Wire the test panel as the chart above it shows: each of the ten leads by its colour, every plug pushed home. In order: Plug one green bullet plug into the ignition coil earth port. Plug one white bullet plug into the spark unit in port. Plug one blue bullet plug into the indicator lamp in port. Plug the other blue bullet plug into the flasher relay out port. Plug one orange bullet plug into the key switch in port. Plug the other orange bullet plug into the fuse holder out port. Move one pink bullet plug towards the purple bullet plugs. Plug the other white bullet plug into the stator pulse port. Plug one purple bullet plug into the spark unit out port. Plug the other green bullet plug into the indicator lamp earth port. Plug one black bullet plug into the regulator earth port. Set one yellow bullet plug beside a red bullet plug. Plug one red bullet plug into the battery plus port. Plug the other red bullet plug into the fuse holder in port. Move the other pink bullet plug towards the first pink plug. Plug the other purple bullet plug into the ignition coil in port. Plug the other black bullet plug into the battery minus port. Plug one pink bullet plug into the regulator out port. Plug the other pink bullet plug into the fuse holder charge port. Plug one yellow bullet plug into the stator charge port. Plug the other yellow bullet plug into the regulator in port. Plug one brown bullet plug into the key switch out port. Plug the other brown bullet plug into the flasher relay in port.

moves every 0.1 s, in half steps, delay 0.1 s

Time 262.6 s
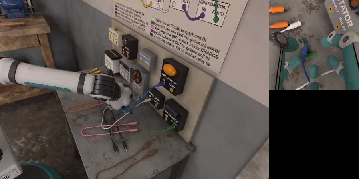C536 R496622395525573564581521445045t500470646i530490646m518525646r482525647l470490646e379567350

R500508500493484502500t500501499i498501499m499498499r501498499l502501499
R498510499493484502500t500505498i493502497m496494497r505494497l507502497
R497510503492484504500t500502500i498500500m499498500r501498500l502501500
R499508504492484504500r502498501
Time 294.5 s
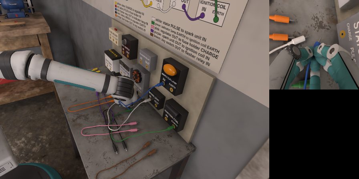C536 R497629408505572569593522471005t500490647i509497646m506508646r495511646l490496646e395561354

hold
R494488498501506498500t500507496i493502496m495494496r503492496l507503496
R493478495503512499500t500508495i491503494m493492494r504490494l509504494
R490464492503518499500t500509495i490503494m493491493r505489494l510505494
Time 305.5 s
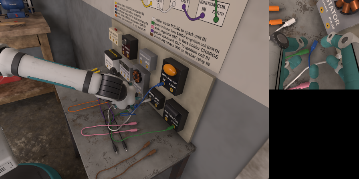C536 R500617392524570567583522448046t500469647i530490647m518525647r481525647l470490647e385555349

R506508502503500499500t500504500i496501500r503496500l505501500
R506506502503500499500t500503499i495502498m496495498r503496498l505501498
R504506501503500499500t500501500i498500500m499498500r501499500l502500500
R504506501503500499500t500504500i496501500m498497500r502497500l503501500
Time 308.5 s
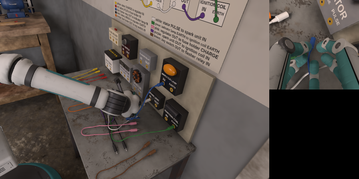C536 R505628395526565571583522449025t500479647i519494647m513516647r488517647l480494647e391558349

R496502501495496492500
R496504501491496488500
R496504499490496486500m497501500
R496502499491496484500
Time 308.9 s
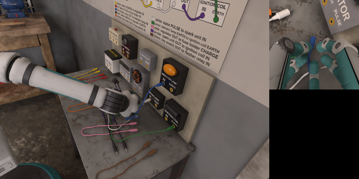C536 R504628395529566569586514450026t500479647i519494647m511518647r488517647l480494647e389557350

R498502499491496484500m498499499
R496504501490496486500m499499499
R496504501490496486500
R496504501493496485500m500499499
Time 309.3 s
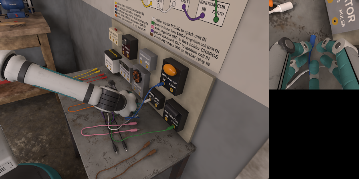C536 R504629395535567565588500453025t500479647i519494647m510518647r488517647l480494647e385555350

R498504499493496485500m501499500
R496502499492498487500m501498500
R496502499493498489500m502499500
R498502499496498492500
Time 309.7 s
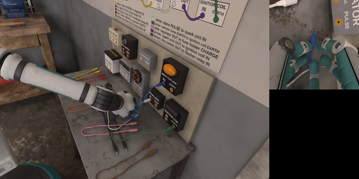C536 R504630395541567562589487455025t500479647i519494647m510517646r488517647l480494647e382554351

Rm501500500r499500500
hold
hold
Rt500498500i502499500m502502501r498501501l498499500
R500498500498496499500r498502501
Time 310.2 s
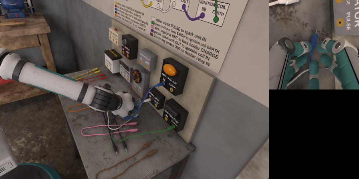C536 R504631395543567561588483456025t500479647i519494647m511516646r488517646l480494647e382554351

R502500501496490499500r498502500
R503500499496486499500r498502500
R503500499496486501500
R503500499494484500500
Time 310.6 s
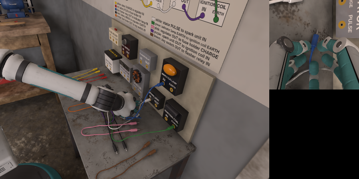C536 R504631395538568563591482464029t500478647i521493647m513518647r487518646l479493647e384555351

R502500501494484498500
R503500499496486499500
R501500498496488501500
R501498498496490499500
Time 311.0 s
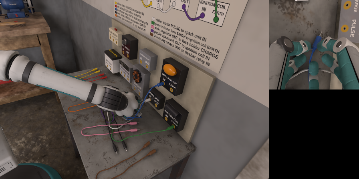C536 R505632395532570564595480475029t500478647i521493647m513518647r486519647l479493647e388557351

R500496500498494499500
Rr501500500
Rr501500500
hold
hold
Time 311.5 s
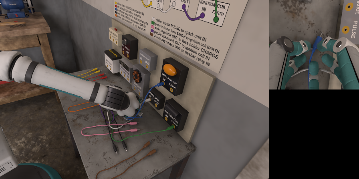C536 R505631395529571564596480479029t500478647i521493647m513518647r486518646l479493647e389557351

R498498499498500499500t500498500i502500500m501501500r499502501l499500500
R497496501494498498500
R499496504490496498500t500499500
R498494506484496498500r500502500
R500494506479496499500
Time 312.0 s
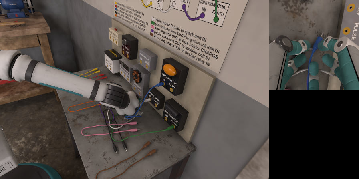C536 R505631395529574561596478481032t500476647i523493647m514519647r486519647l478493647e389557351

R500494506479494499500
R501496504478494501500
R501498504479494505500
R501498504480496508500
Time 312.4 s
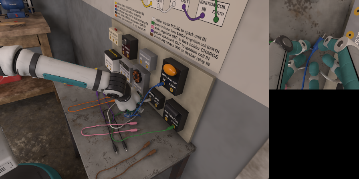C536 R505631396527583550596476489032t500476647i523493647m514519647r485520647l478493647e390558354

R501498504483496511500r501500500
R501498503486498514500
R503500503488498515500r501500500
R501498503491498514500r500500499
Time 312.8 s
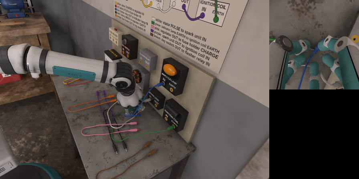C536 R506631397518590539598483494032t500476647i523493647m514519647r486520647l478493647e395561356

R500498500494498511500
R500498500497500508500
R500498500499500504500
hold
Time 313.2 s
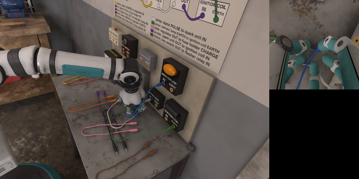C536 R506631397510593535600491496032t500476647i523493647m514519647r486519646l478493647e399564358

Rr499500501
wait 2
Rt500501500i499500500r501499501
R499500502498500499500
R501500504
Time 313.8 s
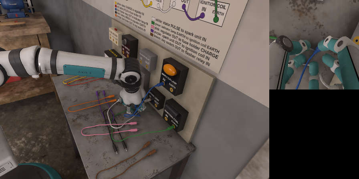C536 R506631397510593534600491496031t500477647i523493647m514519647r486519647l478493647e400565358

R502500507497498501500
R502502507496498501500r500501500
R502502507496498501500
R502502505497498501500
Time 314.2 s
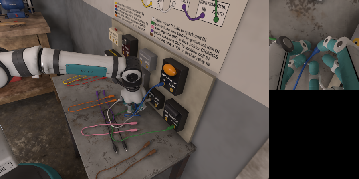C536 R507632398509594532600492497030t500477647i522493647m514519647r487518647l478493647e401566359

R501504503499498502500
R499506502499498504500
R499506502
R500506500499498502500r500502500
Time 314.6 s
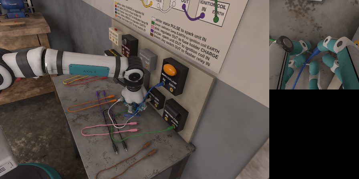C536 R507633399507595531600494498030t500477647i522493647m514519647r487518647l478493647e403567360

R500502500
Rr499502500
hold
R498500499
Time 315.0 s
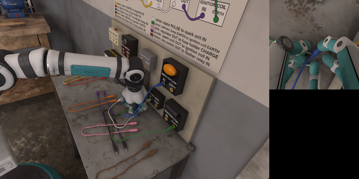C536 R507634399506595530600494499031t500477647i522493647m514519647r487519646l478493647e404568360

Rr499501501
hold
Rr499501501
Rr499501501
Rt500503500i497501500m498497500r500499501l503501500
R498502499t500502499i497501499m498497498r501498499l503501499
Rt500506497i492502496m495493496r504494496l508502496
R498502499t500502500i498500500m498498500r501499500l502501500
R498502499t500504501i498501501m498498501r501498502l503501501
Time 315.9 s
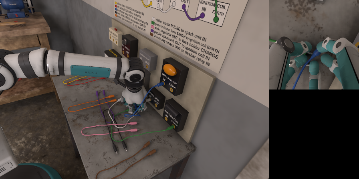C536 R507634399506595530600494499024t500480646i518494645m512516645r488516645l481494646e404568360

Ri499500502r503496503l497499502
Rt500504501i497501501m498497501r502498501
Rt500505500i495501500m498496500r503496500l497498500
Ri495502500m497496500
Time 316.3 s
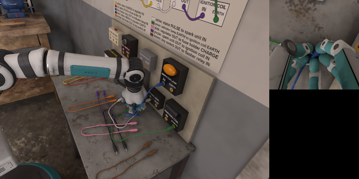C536 R507634399506595530600494499017t500484647i516495647m510514647r491513647l481495647e404568360

Rt500504498i495502498m497496498r503495498l507501498
Rt500506496i492503495m495493495r506492495l512503496
Rt500506497
hold
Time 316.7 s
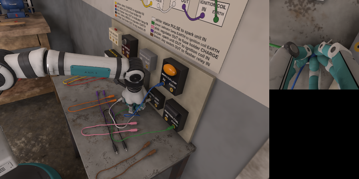C536 R507634399506595531600494499009t500488646i511496646m508511646r493509646l482495646e404568360

hold
hold
hold
hold
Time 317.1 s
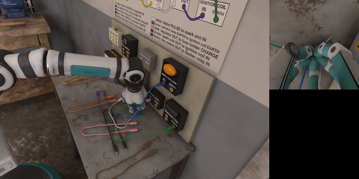C536 R507634399506595531600494499006t500489646i510497645m507509645r494508645l486498645e404568360

hold
hold
hold
R498502499
R498500499
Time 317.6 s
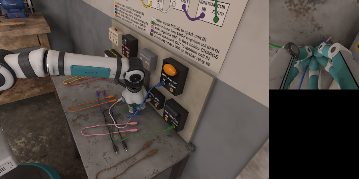C536 R507634399506595531600494499006t500489646i510497645m507509645r494508645l487498644e404568360

R497496501
R497492501
R498492499
R498492499i496501498r503496498
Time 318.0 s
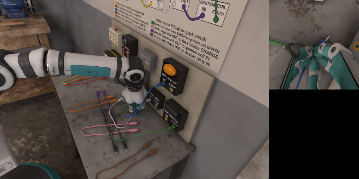C536 R507633399506595530600494499005t500490645i510497645m507509645r495507644l489497644e404568360

R498492499t500498501i502499502m501502502r498503502l497498503
R498498499m500501502l500499503
Rt500501499i499500499m498498499r501500499l500499500
Rt500506497i492502496m495493495r505494496l506502496
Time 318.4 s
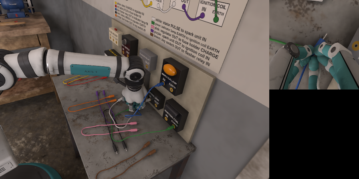C536 R507633399506595530600494499009t500488646i512496646m508511647r493509646l487496647e404568360

Rt500507497i492502496m495493495l506502496
Rl505502497
Ri493502496m495494496r505495497l505502497
Rt500506497i492502495m495493495r506493496l507503496
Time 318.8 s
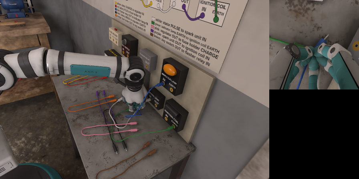C536 R507633399506595530600494499004t500490646i510497645m507509645r494507645l489496645e404568360

R496498499497498501500t500498501i502499501m501501501r498504502l500500502
R493496495494496504500r498505502
R491494495492494504500m500500501r498505502l500501502
R489494494492492504500
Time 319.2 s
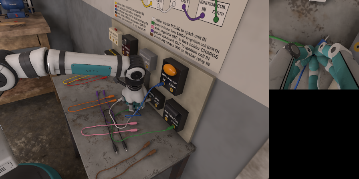C536 R506633399503596528600496501009t500488647i512496646m508511647r493509646l488496647e404569361

R487494495494492504500r499502501l501500500
R487498495497496503500
R489500496r501499499
R489500494l500500499
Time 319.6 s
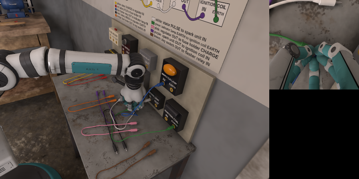C536 R504632398500597524600498506010t500488647i512496646m507510647r492512648l488497647e404569361

R489498494
R489500494
R494502498r501499500
hold
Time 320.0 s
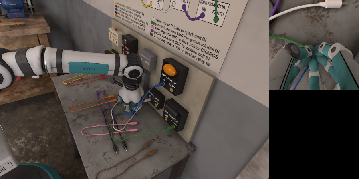C536 R502632397500597524600498506009t500488647i512496646m507510647r492511647l488497647e402567360

R498498499
hold
Rl501500500
hold
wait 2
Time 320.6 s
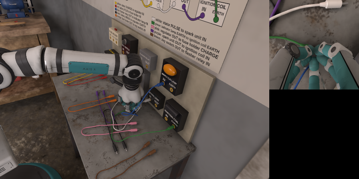C536 R502632397500597524600498506009t500488647i512496646m507510647r493510647l488496647e402567361

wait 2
R498500499
R498502499
R496502499
R494502498
R491502495t500499500
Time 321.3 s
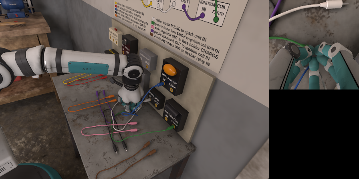C536 R502633397500597524600498506009t500489646i512496646m507510647r493511647l488497647e402567360

R488502493
R488502493t500498501
R488502493t500498501
R488498493t500500501
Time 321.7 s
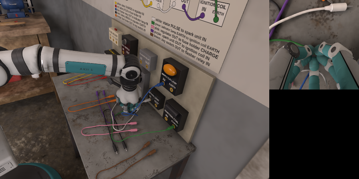C536 R500633396500597524600498506010t500487647i512496646m507511647r493510647l488496647e400565360

R488498493t500501500
R488498493m499499499
R489498494
R489498494m499498499
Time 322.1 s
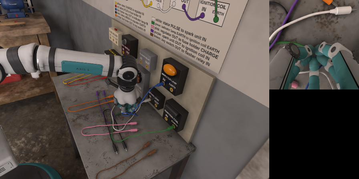C536 R497633394500597524600498506009t500488647i512496646m507510647r493510647l488496647e398563359

R489498494
R491498495
Rm500500499
R498498499
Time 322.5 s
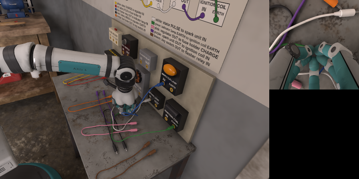C536 R496633393500597524600498506009t500488647i512496646m507510647r493510647l488496647e396562359

Rm500499500
Rm500499500
hold
R498494499
R496490499i499500500
R498486499t500497500i502499500m501502500r498502500l497499500
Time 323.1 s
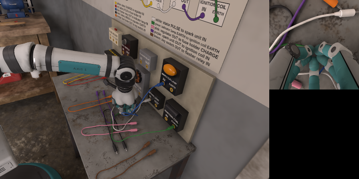C536 R496633393500597524600498506009t500488647i512496646m508510647r493510647l488496647e396562359

R504482501502502501500t500494500i505498500m503504500r497504500l495498500
R509484505504504499500t500498500i502499500m501502500r499502500l498499500
R514488509508506496500t500496500i504499500m502504500r497503500l496499500
R517490511508508496500t500498500m501502500r499502500l498499500
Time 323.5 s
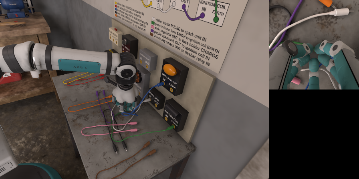C536 R497630394501597526600498504016t500484647i515495646m509513647r491513647l485495647e396562358

R517492511508508496500t500495500i505499500m503504500r497504500l495498500
R517494511508508496500t500493500i507498500m505506500r496506500l493498500
R517496511508506496500l494498500
R517498511505504498500r497504500
